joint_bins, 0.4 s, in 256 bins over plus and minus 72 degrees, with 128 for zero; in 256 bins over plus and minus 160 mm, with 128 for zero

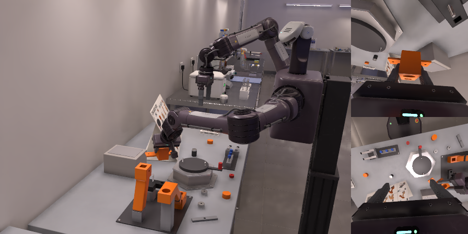R joints 153 -2 -127 92 -46 61 -172, 442 40 1165, 0 0 -100, 0 100 0, 110. L joints 82 72 -91 103 -41 12 70, 566 239 966, 43 -55 -72, 79 61 0, 46. Torso joints 731. Base. Camera 43 1473 1525, 34 -90 -29, -93 -36 4

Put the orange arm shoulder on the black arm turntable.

128 128 128 128 128 128 128 255 127 130 128 137 122 140 110 83 128 128 128 128
